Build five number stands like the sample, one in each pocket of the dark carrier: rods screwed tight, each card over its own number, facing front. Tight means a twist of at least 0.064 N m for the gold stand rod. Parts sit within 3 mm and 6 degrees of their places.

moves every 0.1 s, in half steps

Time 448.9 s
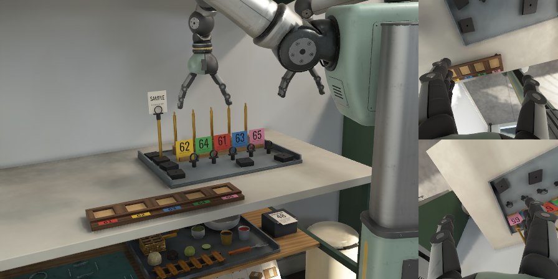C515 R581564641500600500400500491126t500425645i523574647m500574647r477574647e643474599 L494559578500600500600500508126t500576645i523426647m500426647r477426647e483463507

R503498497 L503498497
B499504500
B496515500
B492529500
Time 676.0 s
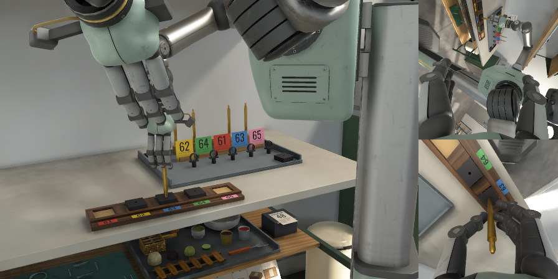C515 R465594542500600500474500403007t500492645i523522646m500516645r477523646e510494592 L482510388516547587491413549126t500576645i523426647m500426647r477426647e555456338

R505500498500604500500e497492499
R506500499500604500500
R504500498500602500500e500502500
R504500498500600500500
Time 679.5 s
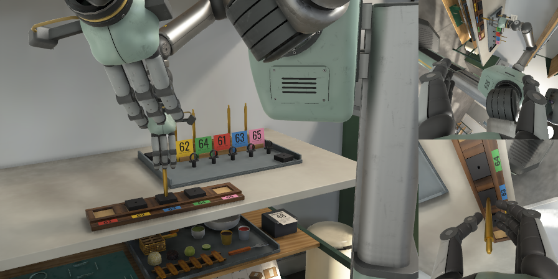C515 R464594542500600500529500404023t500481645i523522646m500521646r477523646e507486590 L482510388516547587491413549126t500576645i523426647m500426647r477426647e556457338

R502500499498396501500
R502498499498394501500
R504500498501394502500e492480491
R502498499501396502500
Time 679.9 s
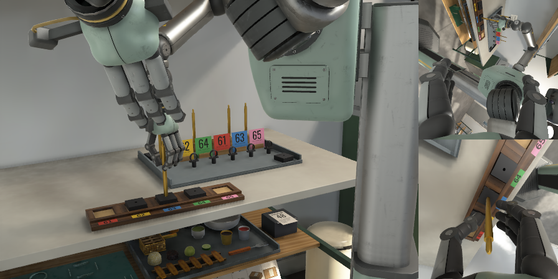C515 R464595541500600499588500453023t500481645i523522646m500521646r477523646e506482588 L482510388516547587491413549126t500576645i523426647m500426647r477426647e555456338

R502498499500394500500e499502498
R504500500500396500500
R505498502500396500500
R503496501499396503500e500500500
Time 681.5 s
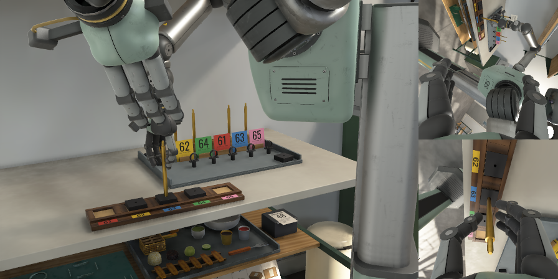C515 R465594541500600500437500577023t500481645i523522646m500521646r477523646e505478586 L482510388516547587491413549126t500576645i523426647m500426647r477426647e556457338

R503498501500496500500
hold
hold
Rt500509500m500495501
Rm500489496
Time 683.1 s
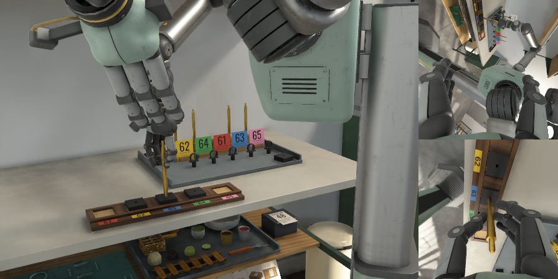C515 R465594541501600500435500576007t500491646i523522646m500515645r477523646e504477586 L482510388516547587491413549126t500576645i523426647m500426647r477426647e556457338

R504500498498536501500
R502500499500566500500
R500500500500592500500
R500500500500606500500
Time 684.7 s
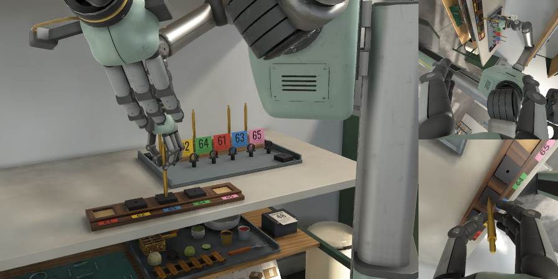C515 R464594542500600500582500443007t500491645i523522646m500516645r477523646e508491591 L482510388516547587491413549126t500576645i523426647m500426647r477426647e555456338

R506500504500608500500
R505500502500608500500
R507502501498608501500e506512504
R507502501498608501500
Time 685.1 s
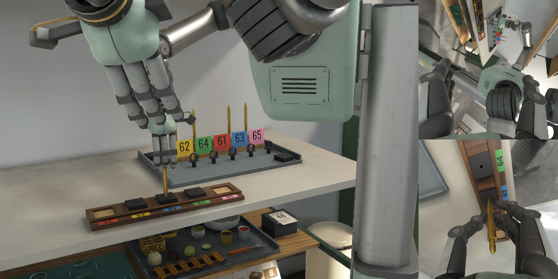C515 R464594542499600500514500401007t500491645i523522646m500516645r477523646e510494592 L482510388516547587491413549126t500576645i523426647m500426647r477426647e556457338

R506502499499606498500e497496499
R506500499499608498500e497492497
R505500498500608500500
R505500498500608500500
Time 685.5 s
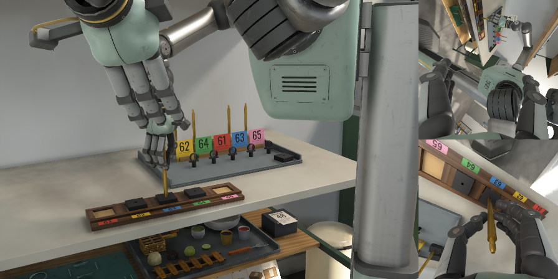C515 R465594542500600500439500421007t500491645i523522646m500516645r477523646e510494593 L482510388516547587491413549126t500576645i523426647m500426647r477426647e555456338

R505500498500608500500e497494497 Le497502499
R504500498500608500500e494484496
R503500497500606500500 Le499502498
R503500497500590500500
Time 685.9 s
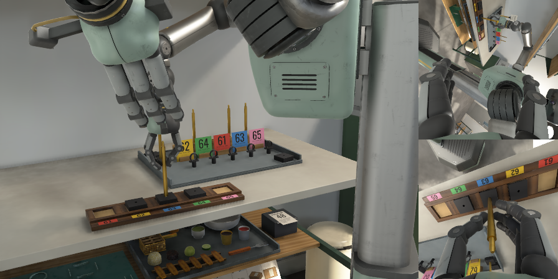C515 R466595541500600500401500488007t500492645i523522646m500516645r477523646e510494592 L482510388516547587491413549126t500576645i523426647m500426647r477426647e555456338

R504500498500572500500
R502500499500548500500e498502501
R502500499500532500500
hold
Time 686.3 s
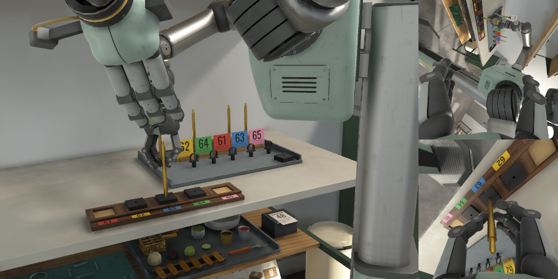C515 R466595541500600500404500529007t500492645i523522646m500516645r477523646e510496592 L482510388516547587491413549126t500576645i523426647m500426647r477426647e555456338

R502500499500504500500
hold
hold
Rt500492499m500506500
Rt500494498m500505499
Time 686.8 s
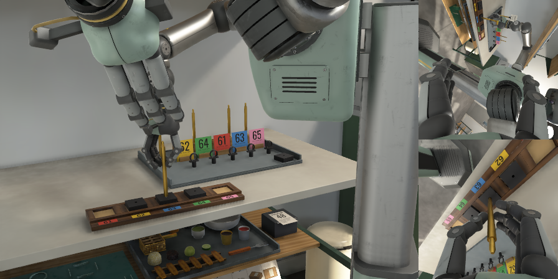C515 R466595541500600500405500530011t500490645i523522646m500518645r477523646e510496592 L482510388516547587491413549126t500576645i523426647m500426647r477426647e555456338

Rt500494498
Rt500491500m500504500
Rt500493501m500502501
Rm500500501
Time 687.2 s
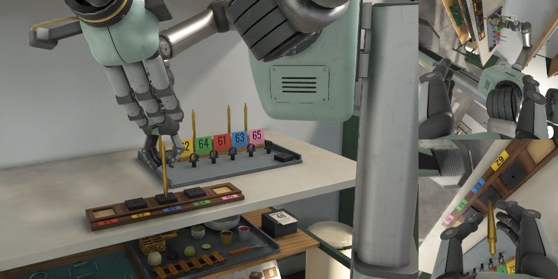C515 R466595541501600500405500530023t500481644i523522646m500522645r477523646e509496592 L482510388516547587491413549126t500576645i523426647m500426647r477426647e555456338

Rt500498501m500499501
Rm500499501
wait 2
R500498504498484501500
R498498505498464501500
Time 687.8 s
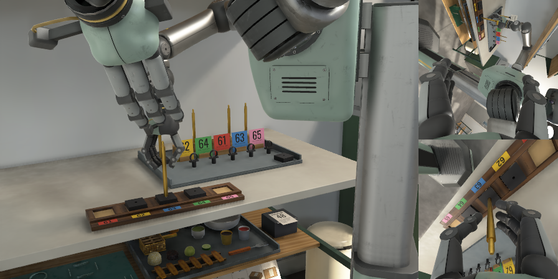C515 R465595541500600500403500522023t500480645i523522646m500521646r477523646e510496593 L482510388516547587491413549126t500576645i523426647m500426647r477426647e555456338

R500500504500434500500
R501500502501408502500e492484492
R501498502501396502500
R503498501500392500500
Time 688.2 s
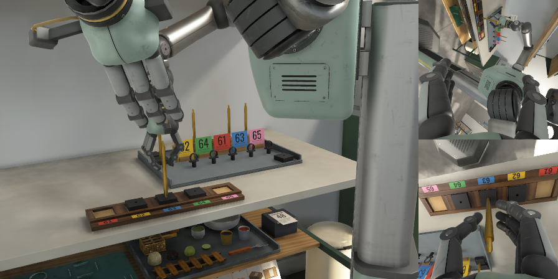C515 R465595542500600500410500456023t500480645i523522646m500521646r477523646e509493592 L482510388516547587491413549126t500576645i523426647m500426647r477426647e555456338

R503500501500392500500
R501498502500392500500e497482497
R501500502500392500500
R501498502500392500500
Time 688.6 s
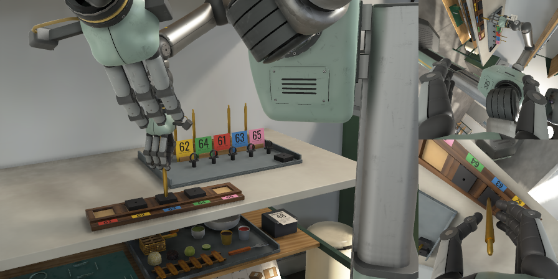C515 R465595542500600500470500405023t500480645i523522646m500521646r477523646e508490591 L482510388516547587491413549126t500576645i523426647m500426647r477426647e556457338

R500498500500392500500e493482494
R501500502500392500500
R501500502500392500500
R502500499500392500500e492482492
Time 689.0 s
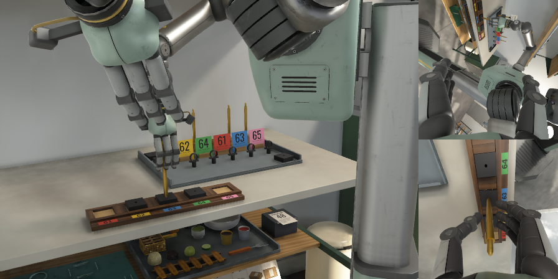C515 R464595542500600500548500412023t500480645i523522646m500521646r477523646e507487590 L482510388516547587491413549126t500576645i523426647m500426647r477426647e555456338

R500498500498390501500
R500498500498390501500
R502498499501394502500e493480490
R504498498501394502500
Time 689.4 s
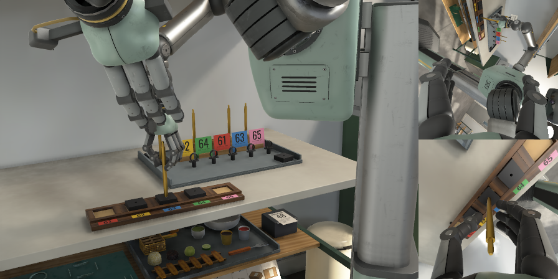C515 R464595542500600500597500474023t500480645i523522646m500521646r477523646e506483588 L482510388516547587491413549126t500576645i523426647m500426647r477426647e555456338

R504498498500392500500e496494495
R502500499500390500500
R503502501500394500500
R503500501500394500500e501504502
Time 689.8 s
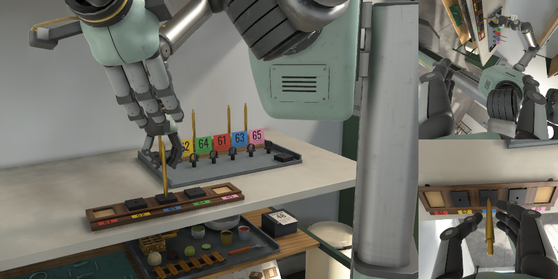C515 R464595541501600500585500552023t500480645i523522646m500521646r477523646e505481587 L482510388516547587491413549126t500576645i523426647m500426647r477426647e555456338

R502498499498392501500
R504498500498392501500
R505498502501392502500e499496498
R504498500501392502500e502510505
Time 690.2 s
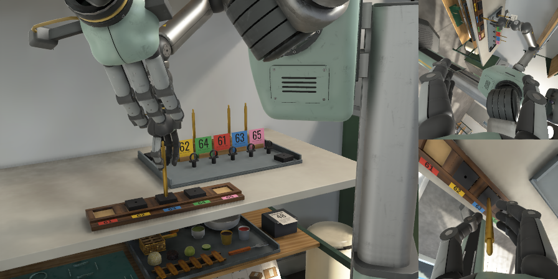C515 R464595541500600500520500598023t500480645i523522646m500521646r477523646e505481587 L482510388516547587491413549126t500576645i523426647m500426647r477426647e556456338

R504500500500394500500
R505500502500396500500
R503498503500410500500
R503498501500428500500
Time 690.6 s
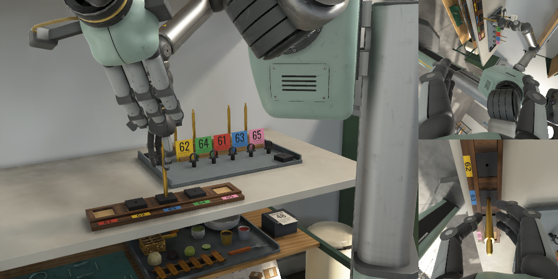C515 R464595541500600500452500588023t500480645i523522646m500521646r477523646e505481587 L482510388516547587491413549126t500576645i523426647m500426647r477426647e555456338

R503498501498450501500
R503498501500470500500
R503498501500486500500
hold
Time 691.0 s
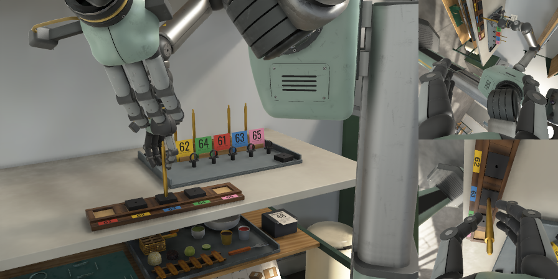C515 R465595541501600500435500576023t500480645i523522646m500521646r477523646e505479586 L482510388516547587491413549126t500576645i523426647m500426647r477426647e555456338

hold
Rt500509500m500495501
Rm500489496
Rt500509500m500489496
Rm500489496
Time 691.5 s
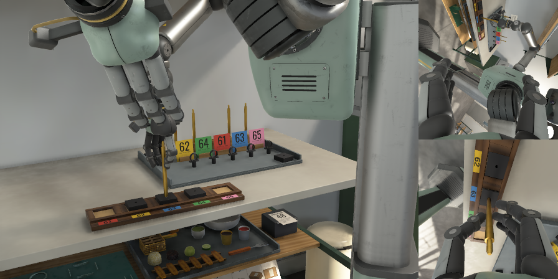C515 R465595541501600500435500576009t500487645i523522646m500514644r477523646e505480587 L482510388516547587491413549126t500576645i523426647m500426647r477426647e555456338

Rt500505500m500490496
Rt500507499
Rt500509498
Rt500511496
Rt500512495
Rt500513493
hold
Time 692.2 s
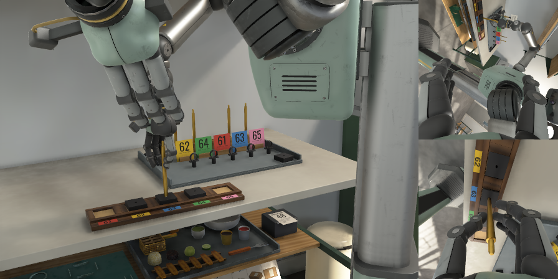C515 R465595541501600500435500576007t500491645i523522646m500515645r477523646e505480587 L482510388516547587491413549126t500576645i523426647m500426647r477426647e555456338

hold
hold
R503498501500514500500
R504498498500534500500
